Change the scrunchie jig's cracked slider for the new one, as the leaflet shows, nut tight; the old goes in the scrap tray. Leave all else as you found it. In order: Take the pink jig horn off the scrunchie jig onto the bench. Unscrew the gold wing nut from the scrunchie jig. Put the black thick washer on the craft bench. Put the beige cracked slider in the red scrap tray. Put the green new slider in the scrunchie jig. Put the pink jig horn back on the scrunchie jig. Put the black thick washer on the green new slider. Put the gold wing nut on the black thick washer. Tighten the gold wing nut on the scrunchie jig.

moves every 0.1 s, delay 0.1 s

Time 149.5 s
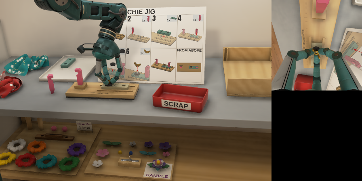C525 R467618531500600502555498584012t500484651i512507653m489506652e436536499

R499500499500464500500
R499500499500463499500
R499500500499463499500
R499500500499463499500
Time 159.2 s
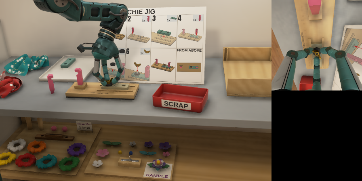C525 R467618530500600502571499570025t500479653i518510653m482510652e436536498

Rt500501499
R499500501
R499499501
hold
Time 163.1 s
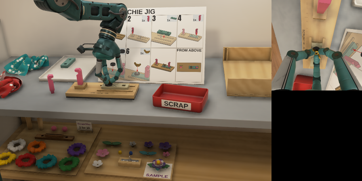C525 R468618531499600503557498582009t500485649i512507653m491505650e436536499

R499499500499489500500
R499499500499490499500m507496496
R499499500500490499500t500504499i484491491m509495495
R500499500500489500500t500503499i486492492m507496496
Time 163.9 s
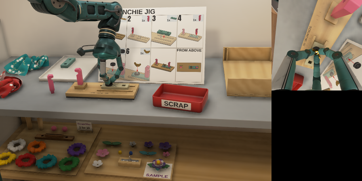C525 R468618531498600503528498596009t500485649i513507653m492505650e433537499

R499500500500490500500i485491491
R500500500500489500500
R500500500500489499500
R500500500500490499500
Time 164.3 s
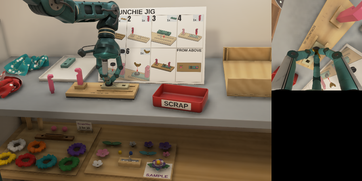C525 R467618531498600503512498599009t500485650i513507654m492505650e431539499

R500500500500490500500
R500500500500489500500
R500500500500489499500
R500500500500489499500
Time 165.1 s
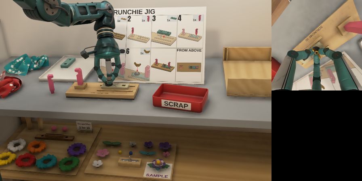C525 R467618531497600502485498599009t500485650i512507653m492505650e428542498

Ri486491491
R500500500500498499500t500505497i483489489m509495495
R500499500500489500500t500507497i481488488m510494494
R500499500500481500500i480488487m511494493
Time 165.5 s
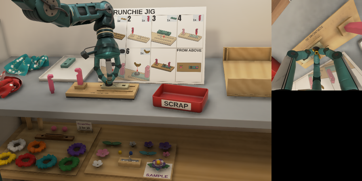C525 R467618531497600502481498598009t500485649i513507653m492505650e427542497

R500500500500478499500t500505498i483489489m508495495
R500500500500477499500t500502499i485490491m505497497
R500499500500477499500i485490491
R500500500500479499500i485490491
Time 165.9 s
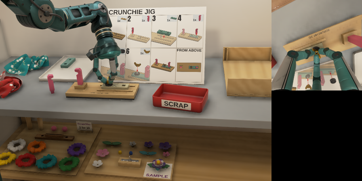C525 R467618531497600501450498586009t500485649i513507653m492505650e423546494

R500500500500488499500i485490491
Rt500504498i483489490m508496496
Rt500506497i482488488m509495494
R501500500500500500500t500507496i480487486m511494493
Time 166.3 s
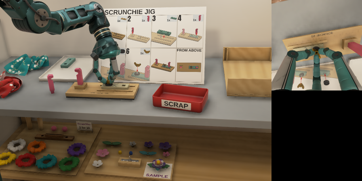C525 R467618531497600500437498578009t500485649i513507653m492505650e420549492

Ri480487486
Rt500506497i480487487
R500500500500500500500i480487487
R500499500i480487487
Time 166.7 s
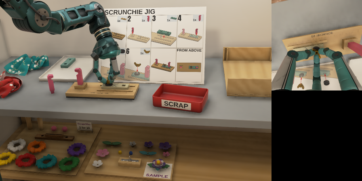C525 R467618531496600500437498578008t500486649i513507653m492505650e421548492

Ri480487486m510495494
R500500500500500500500t500502499i485490490m505497497
Rt500503498i483489489m507497496
Ri483489489m507497496
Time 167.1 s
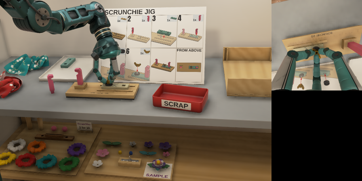C525 R467618531496600500437497578009t500485649i513507653m492505650e421548492

Rt500504498i484489489m507497496
Ri484489489m507497496
Ri484489489m507497496
Rt500503499i485490490m505498497
Ri485490490
Ri485490491m505498497
Rt500502500i485492492m507496496
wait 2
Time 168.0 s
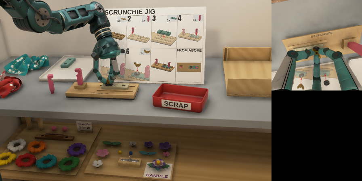C525 R467618531496600500437497578009t500485649i513507653m492505650e421548492

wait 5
Rt500501499i490494494m504497497
Rt500501500i498499499m501499500
Rt500499500i501500500m499500500
Rt500498500i501501500m499501500
Rt500497500i502501500m498501500
hold
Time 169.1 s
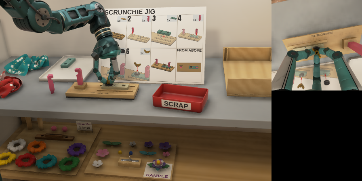C525 R467618531496600500437498578011t500484650i514508654m491505650e421548492

Rm498501500
Rt500499500
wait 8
Rt500500501
hold
hold
hold
Rt500497500i503502500m497502500
Rt500487501i511506499m489507501
Rt500479501i515509499m483510502
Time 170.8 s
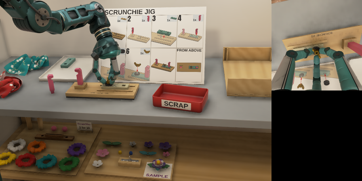C525 R467618531496600500437498578017t500481651i515509654m488507650e421548492

Rt500478501i518510499m480512502
Rt500484501i515509500m482510502
Rt500493501
Rt500499500
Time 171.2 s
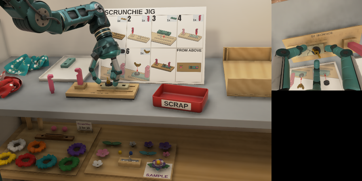C525 R467618531496600500437498578060t500458652i533519653m469518652e421548492

Rt500501500
hold
R500500498500499499500
R500500497500498499500
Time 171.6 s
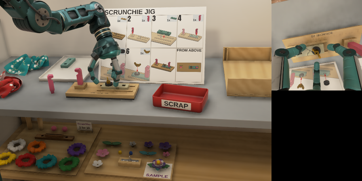C525 R467618531496600500437498578069t500457652i537522653m463521653e421548492

R500500495500497499500
R500500494500496499500
R501500492500495499500
R501499491500495499500
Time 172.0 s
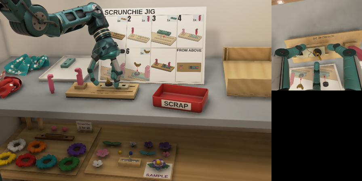C525 R467618529498600500433499574069t500457652i537522653m463521653e419550490

R501499490500495499500
R501499491500495499500
R500499493500495499500
R500499495500496499500
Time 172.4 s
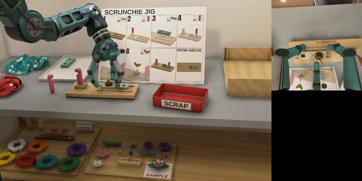C525 R468618525499600500428500569069t500457652i537522653m463521653e417553485

R501500496500497499500
R501500498
hold
hold
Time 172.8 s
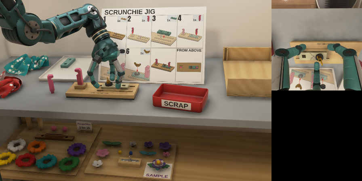C525 R468618524500600500425500566069t500457652i537522653m463521653e415554483

R499500500
R497499500
R496499501
R496500502
R496501502
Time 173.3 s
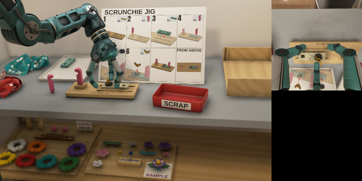C525 R467617524500600500425500566069t500457652i537522653m463521653e415555483

R495501501
R495500501
R494499501
R493500500
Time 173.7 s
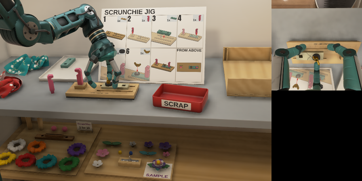C525 R465618525501600500425501566070t500457652i537522653m463522653e414555482

R493500499
R494500498m500500499
R495500497
R495500496
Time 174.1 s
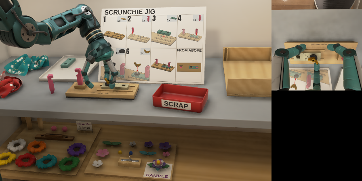C525 R462618524501600500425501566071t500457652i537522653m461522653e412556481

R495499496m502499499
R496499495m503498500
R496500495
R497500494m504498500
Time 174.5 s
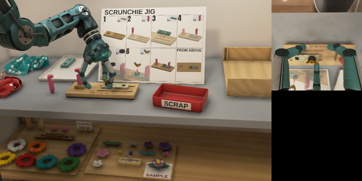C525 R460617522500600500425500566072t500457652i537522653m460523652e411557480

R498500494
R499500494m505497499
R499500494
R500500494
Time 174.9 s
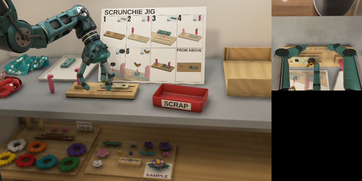C525 R460617520500600500425500566071t500457652i537522653m461523652e409558477

R502500494m505497500
R502500494
R502500495
R502499496
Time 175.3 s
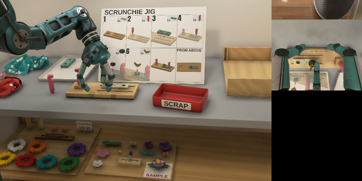C525 R460618518500600500425500566069t500457652i537522653m463521652e409558476

hold
R501500499
hold
Rm501499500
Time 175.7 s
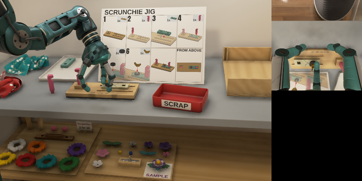C525 R460617517500600500425500566068t500457652i537522653m464521652e409559475

hold
hold
R501500498m500500499
R503500497
R505499496
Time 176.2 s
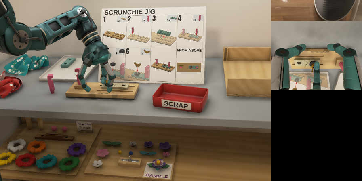C525 R461617517500600500425500566069t500457652i537522653m464521652e409559475

R507499496m500500501
R509500497m500500501
R511500499
R511500501
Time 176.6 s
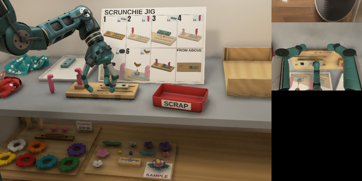C525 R464617515500600500425500566070t500457652i537522653m463522653e410558475

R511500504
R510501507
R508500509m498501500
R506500511m496502500
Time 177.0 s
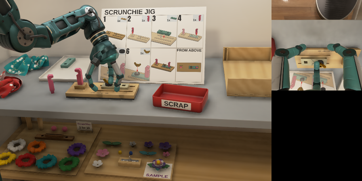C525 R468617517500600500425500566067t500457652i537522653m466520652e412557477

R503500512m495503500
R499501511
R497501511m494503500
R494500510m494503500
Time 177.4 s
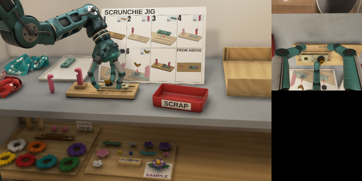C525 R469617521501600500425500566068t500457652i537522653m464521652e415555481

R492500508
R491500506
R490501503m498501501
R489500500
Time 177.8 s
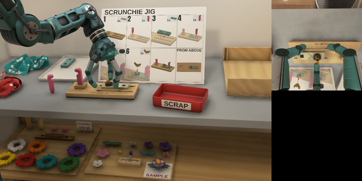C525 R465617524501600500425501566072t500457652i537522653m460523652e414555482

R489500498
R490500496m502499500
R491500493m503498500
R494499491m505497500
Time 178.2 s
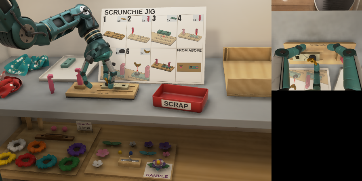C525 R461617523501600500425500566074t500457652i537522653m458524653e411556481

R496499489
R499499489m506496499
R501500489m506496499
R504500490m507496499
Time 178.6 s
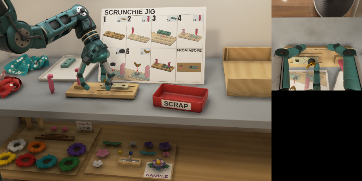C525 R460617519500600500425500566072t500457652i537522653m459524653e409558477

R506500491m507496499
R508500493
R510500495
R511500498
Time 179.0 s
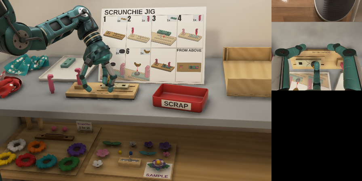C525 R462617516500600500425500566068t500457652i537522653m465520652e409559475

R511500500
R511500503m500500499
R511500506m498501500
R509500508m496502501
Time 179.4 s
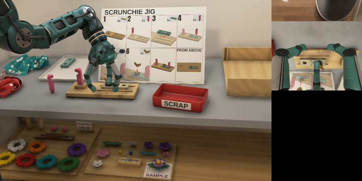C525 R467617516500600500425500566065t500457652i537522653m468518651e411558476

R507500510m494503501
R504500511m493504501
R501500511500500500500m493504501
R499500511m493504501
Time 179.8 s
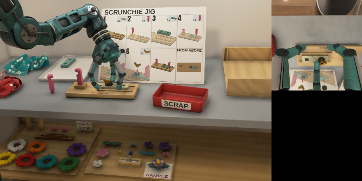C525 R469617520500600500425500566067t500457652i537522653m466519651e414556480

R496501509m493504501
R495500506m494503501
R496500504
hold
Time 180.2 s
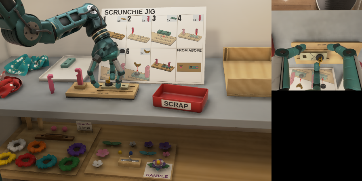C525 R468617523500600500425500566072t500457652i537522653m460523653e415555482

R499500501
Rm500500501
hold
Rm502499500
R498500500
R496500500m503498499
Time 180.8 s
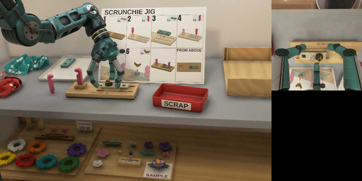C525 R468617524500600500425500566072t500457652i537522653m459524653e415555482

R493500501
R492500501m504498499
R491500500
R490500498m504498499
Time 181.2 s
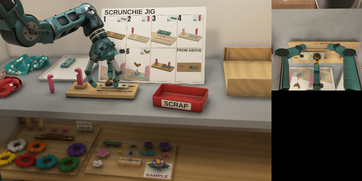C525 R465617524501600500425500566072t500457652i537522653m460523653e414555482

R490500496
R491500495m504498500
R493499493
R495500491
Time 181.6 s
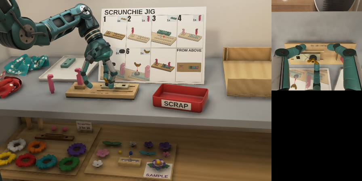C525 R461617523501600500425500566071t500457652i537522653m461522652e411557480

R498500490
R500500490m505497499
R503501491
R506500492
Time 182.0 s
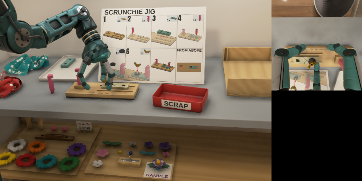C525 R460617519500600500425500566071t500457652i537522653m461522653e409558476

R507500493
R508500494
R509500496
R510499499
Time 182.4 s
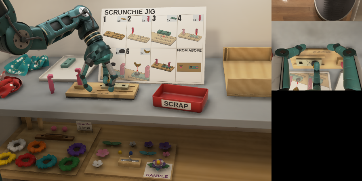C525 R463617516500600500425500566069t500457652i537522653m464521652e410558475

R511499502
R511500504m501500500
R509500507m499501500
R507500509m496502501
